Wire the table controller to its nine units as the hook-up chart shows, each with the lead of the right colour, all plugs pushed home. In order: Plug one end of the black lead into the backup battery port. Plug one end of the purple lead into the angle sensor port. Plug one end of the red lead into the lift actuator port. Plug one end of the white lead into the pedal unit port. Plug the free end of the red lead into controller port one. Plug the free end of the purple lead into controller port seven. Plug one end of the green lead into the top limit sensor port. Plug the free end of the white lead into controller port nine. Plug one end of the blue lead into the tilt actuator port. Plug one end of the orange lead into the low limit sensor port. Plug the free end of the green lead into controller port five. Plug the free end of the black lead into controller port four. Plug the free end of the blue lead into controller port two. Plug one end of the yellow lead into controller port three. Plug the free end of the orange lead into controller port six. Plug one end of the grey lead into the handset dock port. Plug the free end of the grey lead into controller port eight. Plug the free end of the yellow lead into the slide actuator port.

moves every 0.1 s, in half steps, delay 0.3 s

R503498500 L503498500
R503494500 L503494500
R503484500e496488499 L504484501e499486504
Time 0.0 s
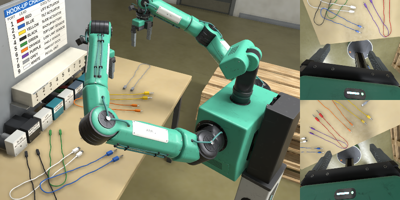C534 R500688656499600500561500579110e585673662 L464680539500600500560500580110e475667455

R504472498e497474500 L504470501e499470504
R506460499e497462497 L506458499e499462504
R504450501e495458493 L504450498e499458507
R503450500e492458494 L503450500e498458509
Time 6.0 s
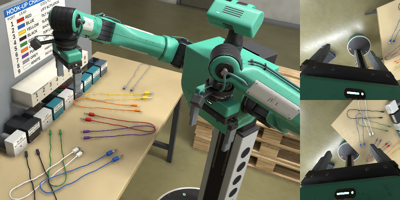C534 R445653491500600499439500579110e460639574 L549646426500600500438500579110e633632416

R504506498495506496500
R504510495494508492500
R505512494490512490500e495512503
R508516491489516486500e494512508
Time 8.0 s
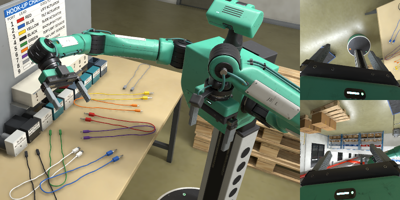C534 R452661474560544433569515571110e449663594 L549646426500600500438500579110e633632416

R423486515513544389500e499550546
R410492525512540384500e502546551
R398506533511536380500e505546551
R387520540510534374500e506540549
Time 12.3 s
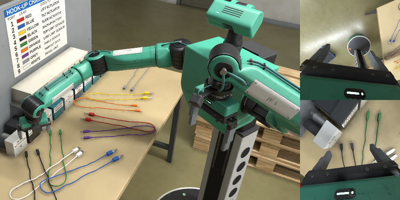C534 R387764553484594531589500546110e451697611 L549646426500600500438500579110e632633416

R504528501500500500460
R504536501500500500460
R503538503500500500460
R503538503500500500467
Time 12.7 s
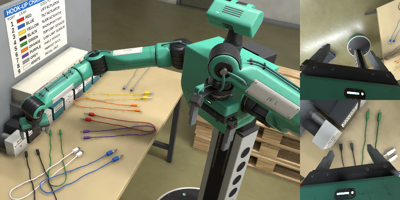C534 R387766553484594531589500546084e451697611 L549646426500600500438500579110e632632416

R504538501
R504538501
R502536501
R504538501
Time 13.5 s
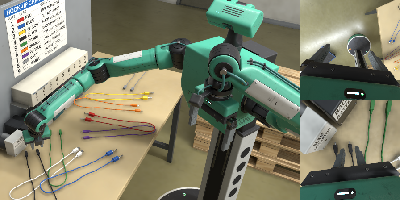C534 R388784553484594531589500546029e453705607 L549646426500600500438500579110e632632416

R503518503e501504486
R503508503
hold
R502498501
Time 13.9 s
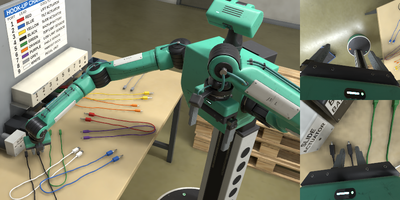C534 R388791553484593532589500546029e454709604 L549646426500600500438500579110e632632416

R500498503500500500471
R502498501
hold
hold
R502488501
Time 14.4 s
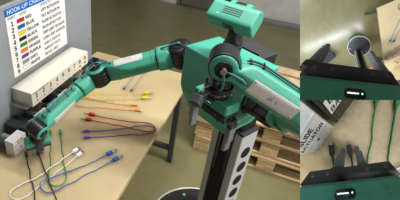C534 R388792553484593532589500546021e454709603 L549646426500600500438500579110e632633416

R502468501
R502452501
R503446500
R502456501
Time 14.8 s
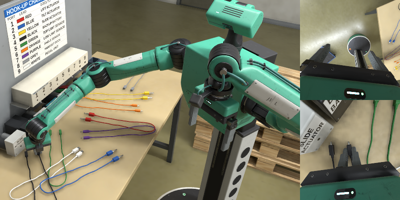C534 R388791553484593532589500546012e454709603 L549646426500600500438500579110e632633416

R503478503
R502494501
hold
hold
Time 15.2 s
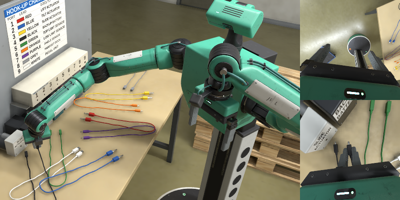C534 R388781553484593532589500546012e453704607 L549646426500600500438500579110e632633416

R508498512500490500500
R513498526500476500500
R517500540498464499500
R518500548498452499500e505484576
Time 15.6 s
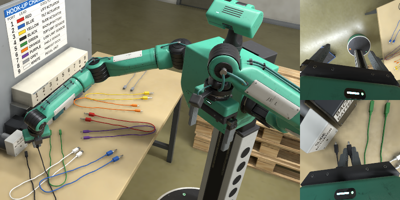C534 R388781553484593532589500546012e453704607 L549646426500600500438500579110e632633416

R515502554498446499500
R513504554498444499500
R504508549500448500500
R494508542499456502500
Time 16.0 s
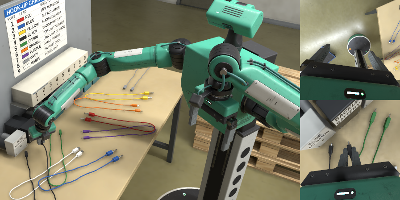C534 R391781561476593526573500568012e453702622 L549646426500600500438500579110e632632416

R486510533498474499500
R480508525500490500500
R481506513500496500500
R488502505
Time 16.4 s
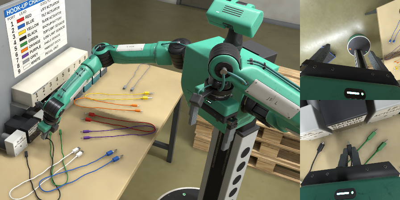C534 R391783573467594514539500592012e457699639 L549646426500600500438500579110e632632416

R496500502
hold
R502496501
R502496501
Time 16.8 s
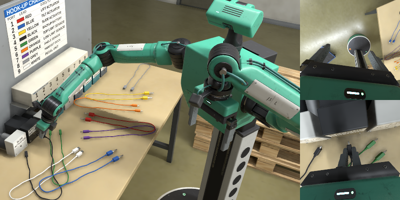C534 R387785575467594512536500593012e457700639 L549646426500600500438500579110e632632416

hold
hold
R493500505500500503500
R488500508500502503500
R488498508
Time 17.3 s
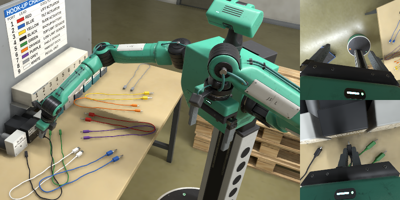C534 R387785575467594512536500593012e457700639 L549646426500600500438500579110e632632416

R491498505
R489498504
R489498504
R486496507e495498488
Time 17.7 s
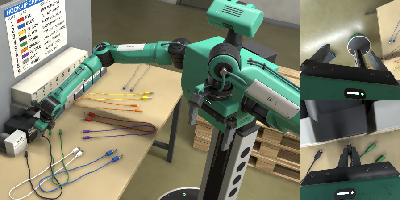C534 R385785576467593513537501593012e457700638 L549646426500600500438500579110e632632416

R484498507e496496489
R484498507500500503500
R484498507
hold
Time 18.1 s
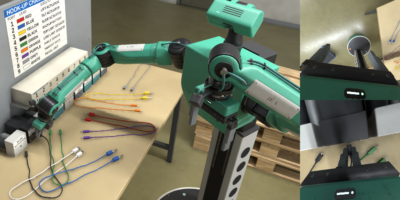C534 R383785577467593513537500593012e457700637 L549646426500600500438500579110e632632416

hold
R497498503
R504498501
hold
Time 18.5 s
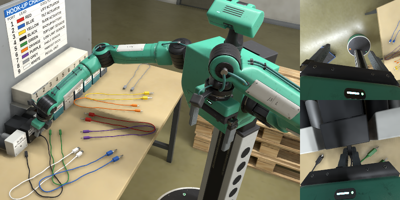C534 R381785577467594513537500593012e456700636 L549646426500600500438500579110e632632416

hold
hold
hold
R504498501500500500514
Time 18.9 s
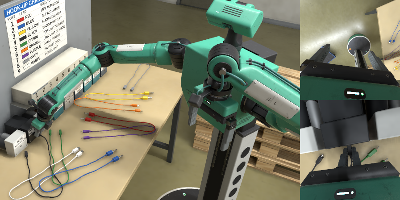C534 R381785577466593513537501593012e457699637 L548646426500600500438500579110e632632416

R504498501500500500513
hold
hold
R503494500
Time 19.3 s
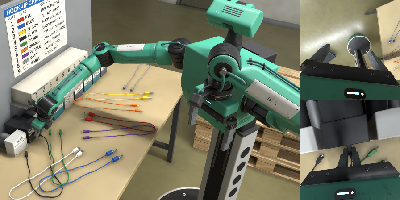C534 R381785577466593513537501593015e457699637 L549646426500600500438500579110e632632416

R508480496
R517462495500498500500
R534446497500492500500
R552440503500484500500
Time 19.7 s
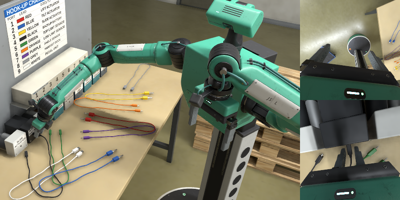C534 R382785578466593513537501593025e457699637 L549646426500600500438500579110e632632416

R569454517500478500500
R581478530500476497503
R587492535500474497500
R588498538501472498500e533474563
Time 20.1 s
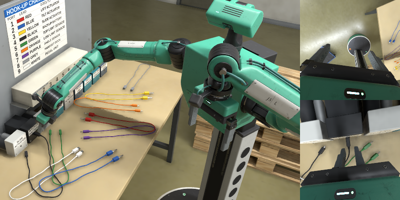C534 R389775577465593511531501595025e459694645 L549646426500600500438500579110e632632416

R589502539501472498500e538472564
R591504538500472497500e540474561
R588514538500472497500
R583520537500474497500
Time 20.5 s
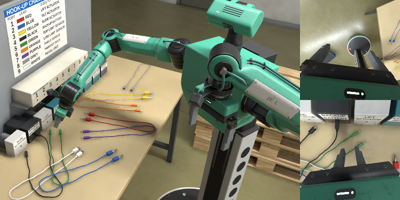C534 R409772585464593503509500600028e468687664 L549646427500600500438500579110e632633416

R579528533501476498500
R570532529500478500500
R549528522498486499500
R533520514498494499500
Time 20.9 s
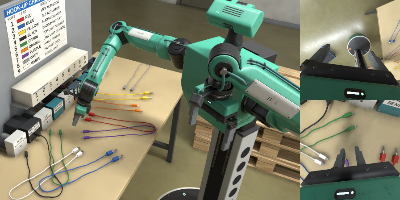C534 R426775592465594497490500600028e475683673 L549646427500600500438500579110e632632416

R515510507500498500500
R506502502
hold
hold
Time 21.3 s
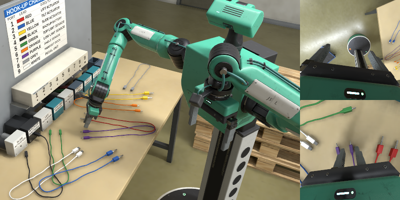C534 R438781597466594493479500598028e480681678 L549646427500600500438500579110e632632416

hold
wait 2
Re503508500
hold
Re504510501
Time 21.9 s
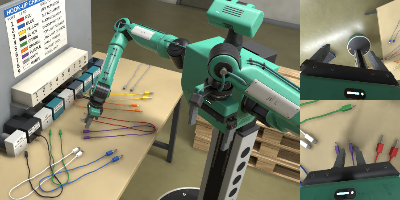C534 R438782598466594493479500598028e480682678 L549646427500600500438500579110e632632416

hold
Re504512501 Le498500499
hold
Re506514502
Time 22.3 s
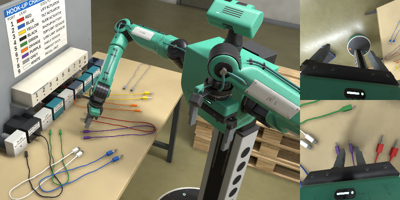C534 R438782598466594493479500598028e480683678 L549646426500600500438500579110e632633416

hold
Re504514501
hold
R503498500e507518504
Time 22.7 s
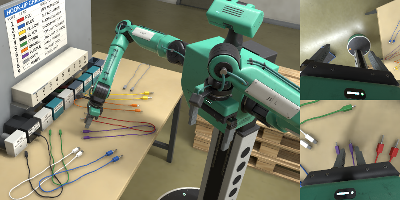C534 R438782598466594493479500598028e481685679 L549646426500600500438500579110e632633416

Re509520505
Re509520505
Re509520505
Re512526504
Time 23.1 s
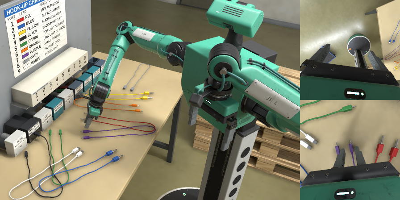C534 R438782597466594493479500598028e483688680 L549646426500600500438500579110e632632416

Re515532504
Re518534507
Re522540508
Re527554504
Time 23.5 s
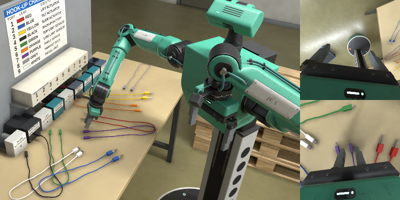C534 R438781597466594493479500598028e486692682 L549646426500600500438500579110e632633416

R503498500e533562504
Re537568502
Re542576499
Re545580493
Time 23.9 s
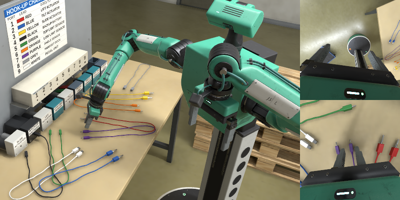C534 R438781597466594493479500598028e490699683 L549646426500600500438500579110e632633416

R500498500e533560491
Re514528493
hold
hold
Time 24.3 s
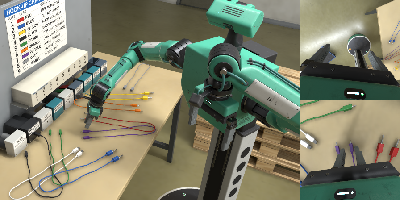C534 R438781598466594493479500598028e501716683 L549646427500600500438500579110e632633416

R503512503
R503528505
R502538504
R503540503
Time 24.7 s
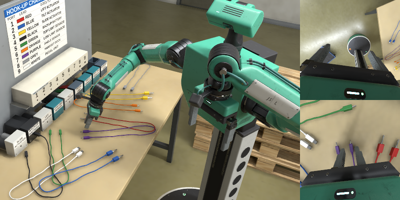C534 R438782597466594493479500598028e501717682 L549646426500600500438500579110e632633416

R502530501
R502518501
R503508500
hold
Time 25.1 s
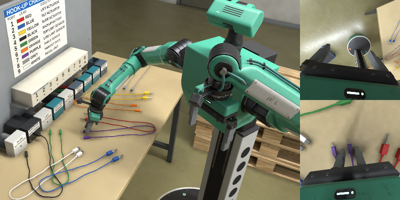C534 R438791598466594493479500598028e503722681 L549646426500600500438500579110e632633416

hold
R502496501500500500472
hold
hold
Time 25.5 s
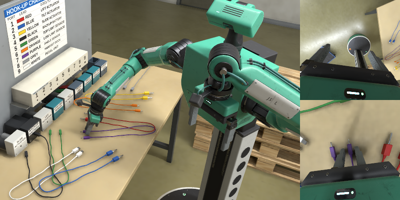C534 R438792598466594493479500598028e504723681 L549646426500600500438500579110e632633416

hold
R502496501
R500480500
R500460500
R503448500
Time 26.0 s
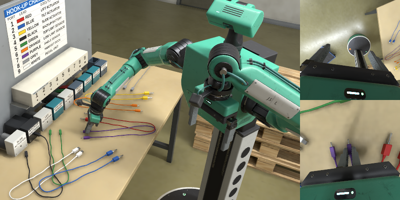C534 R438792598466594493479500598011e504723681 L549646426500600500438500579110e632633416

R504448501
R503468500
hold
R502498501
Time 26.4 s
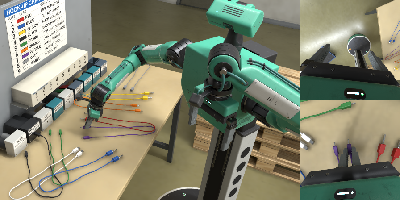C534 R438783598466594493479500598011e502719682 L549646426500600500438500579110e632633416

R502498501
R502494504
R502482520500502500500
R504468539500506500500
R506460569500512500500e554496531
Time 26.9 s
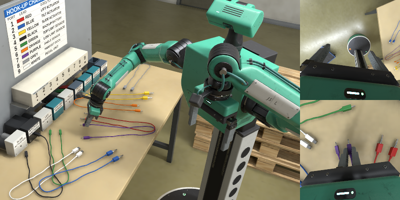C534 R438781598466594493479500598011e501716683 L549646426500600500438500579110e632633416

R507462599500516500500e590520535
R508476620500520500500
R507490627502522501500
R506496629502522501500
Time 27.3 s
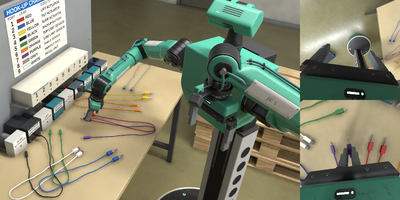C534 R438775607466594494484500599011e507713688 L549646426500600500438500579110e632633416

R505498630502522501500e592524508
R506500632502522501500e586538493
R507500630503522500500e579552479
R509500631501522498500e562540481
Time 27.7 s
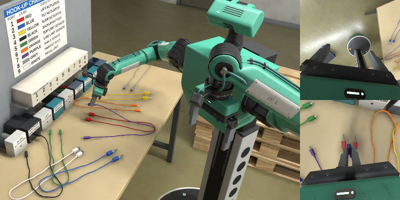C534 R440772634465594499499501600011e530716695 L549646427500600500438500579110e632633416

R507502630500522500500e546514494
R507506630502520501500e535524485
R504512625502520501500e522532479
R489534602500520500500e497524485
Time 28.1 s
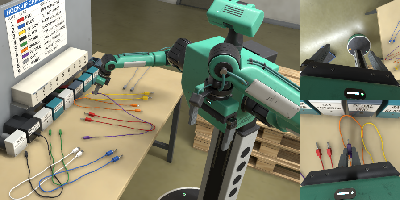C534 R441772663466594505515501599011e548725692 L549646427500600500438500579110e632633416

R474552577502516501500
R470548546503510500500
R475536521
R482522506500502500500
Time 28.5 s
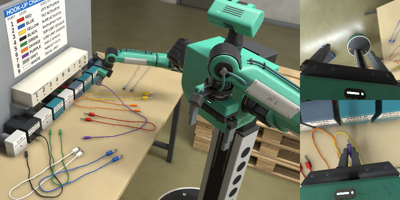C534 R441775690467594510530501595011e552729689 L549646427500600500438500579110e632633416

R490512502
R497506500
hold
hold
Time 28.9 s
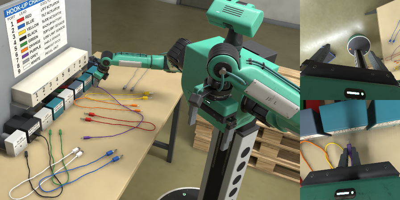C534 R435784696468594512535500594011e546731688 L548646427500600500438500579110e632633416

hold
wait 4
R496498505500502500500
R492496509500504500500
R490496510
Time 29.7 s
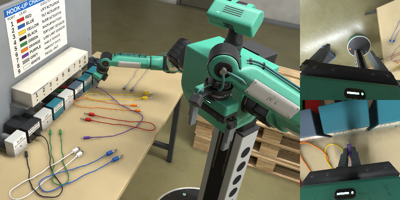C534 R435785696468594512535500594011e546732687 L549646427500600500438500579110e632633416

R489498507
R491498505
R491498505
R489498504
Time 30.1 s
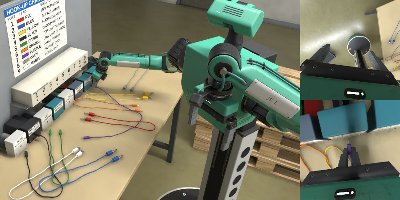C534 R433785698468594512537500593011e543731687 L549646427500600500438500579110e632633416

R488496505
R486496507
R486496507502500501500
R486496507
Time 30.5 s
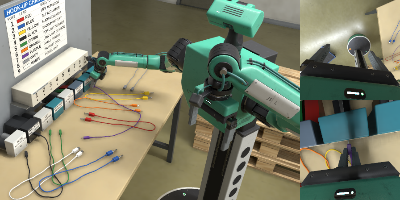C534 R431785699468594512536500593011e541731687 L549646426500600500438500579110e632633416

R486496507
hold
hold
R499496502
